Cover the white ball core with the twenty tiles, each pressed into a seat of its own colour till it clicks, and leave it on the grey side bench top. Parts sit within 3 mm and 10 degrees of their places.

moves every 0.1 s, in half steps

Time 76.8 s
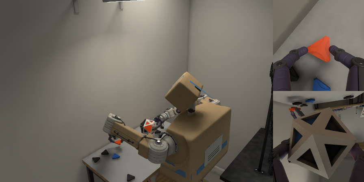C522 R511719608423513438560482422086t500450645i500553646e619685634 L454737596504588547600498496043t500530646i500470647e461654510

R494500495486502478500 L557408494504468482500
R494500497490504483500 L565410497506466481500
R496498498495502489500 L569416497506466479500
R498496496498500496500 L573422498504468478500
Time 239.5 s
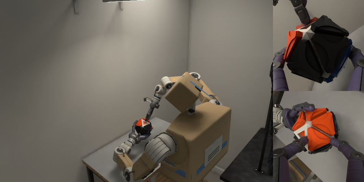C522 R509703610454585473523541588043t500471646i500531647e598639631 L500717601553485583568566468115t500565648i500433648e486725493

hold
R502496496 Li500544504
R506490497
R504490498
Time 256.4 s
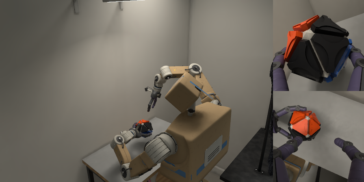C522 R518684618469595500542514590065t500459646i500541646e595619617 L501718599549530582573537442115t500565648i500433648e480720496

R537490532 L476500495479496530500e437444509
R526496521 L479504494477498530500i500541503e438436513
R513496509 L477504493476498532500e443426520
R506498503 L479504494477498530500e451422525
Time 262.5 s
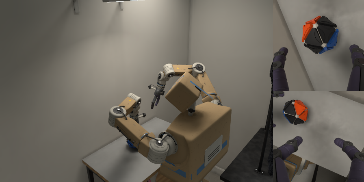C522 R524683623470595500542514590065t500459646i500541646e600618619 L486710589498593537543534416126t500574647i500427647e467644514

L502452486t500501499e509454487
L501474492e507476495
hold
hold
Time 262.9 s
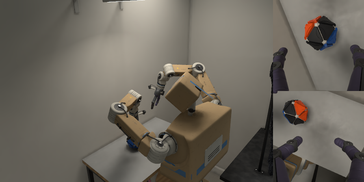C522 R524683623470595500542514590065t500459646i500541646e600618619 L486706588498593536543534416126t500574646i500426647e468637512

hold
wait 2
L502498498
hold
L502498498
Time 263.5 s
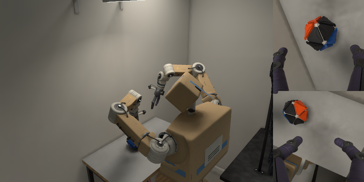C522 R524683623470595500542514590065t500459646i500541646e600618619 L486706588498593536543534416126t500574646i500426647e469637513

hold
hold
hold
hold
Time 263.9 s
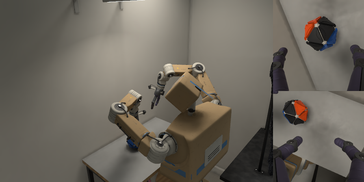C522 R524683623470595500542514590065t500459646i500541646e600618619 L486706588498593536543534416126t500574646i500426647e469637513

hold
hold
hold
hold
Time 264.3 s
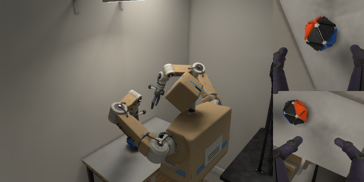C522 R524683623470595500542514590065t500459646i500541646e600618619 L486706588498593536543534416126t500574646i500426647e469637513

done
